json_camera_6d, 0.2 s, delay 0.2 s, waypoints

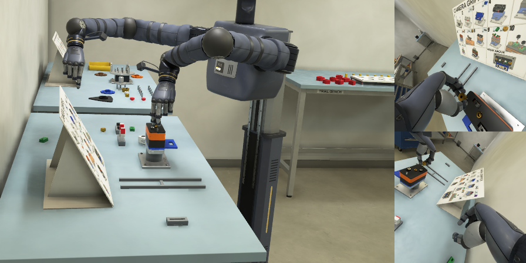R -437 -175 2027, -8 96 26, 18 27 -95, 10, tips 16 29 125, 15 65 125, 7 44 74, -10 40 66, -21 39 60. L -136 -35 1884, -7 96 27, 13 -26 96, 14, tips 16 -32 124, 24 -61 126, 6 -62 125, -10 -43 56, -22 -42 51. Base. Camera 1490, 8 -96 -27
{"right": {"position": [-0.437, -0.175, 2.027], "rotation": [0.981, 0.024, 0.190, 0.177, 0.274, -0.945], "gripper": 0.010, "thumb": [0.016, 0.029, 0.125], "index": [0.015, 0.065, 0.125], "middle": [0.007, 0.044, 0.074], "ring": [-0.010, 0.040, 0.066], "little": [-0.021, 0.039, 0.060]}, "left": {"position": [-0.136, -0.035, 1.884], "rotation": [-0.988, -0.105, 0.110, 0.134, -0.261, 0.956], "gripper": 0.014, "thumb": [0.016, -0.032, 0.124], "index": [0.024, -0.061, 0.126], "middle": [0.006, -0.062, 0.125], "ring": [-0.010, -0.043, 0.056], "little": [-0.022, -0.042, 0.051]}, "base": [0.000, 0.000, 0.000]}

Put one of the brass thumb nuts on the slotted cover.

{"right": {"position": [-0.437, -0.175, 2.027], "rotation": [0.981, 0.024, 0.190, 0.177, 0.274, -0.945], "gripper": 0.010, "thumb": [0.016, 0.029, 0.125], "index": [0.015, 0.063, 0.126], "middle": [0.007, 0.044, 0.074], "ring": [-0.010, 0.040, 0.065], "little": [-0.021, 0.039, 0.060]}, "left": {"position": [-0.136, -0.031, 1.885], "rotation": [-0.989, -0.095, 0.113, 0.133, -0.250, 0.959], "gripper": 0.001, "thumb": [0.015, -0.042, 0.121], "index": [0.023, -0.057, 0.124], "middle": [0.006, -0.055, 0.122], "ring": [-0.010, -0.043, 0.056], "little": [-0.021, -0.041, 0.051]}, "base": [0.000, 0.000, 0.000]}
